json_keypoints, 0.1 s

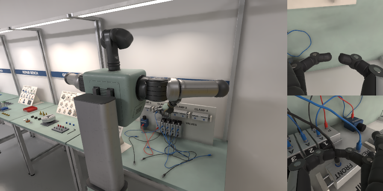R 513 -75 229, 23 56 -79, -3 82 57, 0, tips 0 -8 128, 23 78 145, 0 4 130, -23 78 146. L 459 432 202, 7 -2 -100, 33 94 0, 11, tips 0 15 129, 23 -103 129, 0 -14 130, -23 -103 129. Base. Camera -587 -534 793, 83 47 -31, 48 -87 -5
{"right": {"points": [485.4, -142.8, 324.6, 513.3, -83.6, 223.5, 512.7, -67.2, 234.9], "thumb": [0.0, -7.8, 128.2], "index": [23.0, 77.7, 145.4], "middle": [0.0, 4.1, 129.8], "ring": [-23.0, 77.6, 145.5]}, "left": {"points": [451.5, 434.6, 321.3, 464.6, 446.6, 201.6, 454.2, 417.0, 201.6], "thumb": [0.0, 15.2, 128.7], "index": [23.0, -102.9, 128.9], "middle": [0.0, -13.8, 130.5], "ring": [-23.0, -102.9, 129.0]}, "base": [0.0, 0.0, 0.000]}

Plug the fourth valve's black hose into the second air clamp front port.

{"right": {"points": [489.1, -142.1, 327.3, 517.5, -83.0, 226.2, 516.9, -66.4, 237.8], "thumb": [0.0, 3.0, 120.2], "index": [23.0, 77.0, 145.4], "middle": [0.0, -14.0, 116.9], "ring": [-23.0, 77.0, 145.5]}, "left": {"points": [451.7, 434.7, 321.2, 464.8, 446.9, 201.4, 454.2, 417.0, 201.4], "thumb": [0.0, 15.5, 128.8], "index": [23.0, -103.0, 129.1], "middle": [0.0, -14.3, 130.8], "ring": [-23.0, -102.7, 128.9]}, "base": [0.1, 0.1, 0.000]}
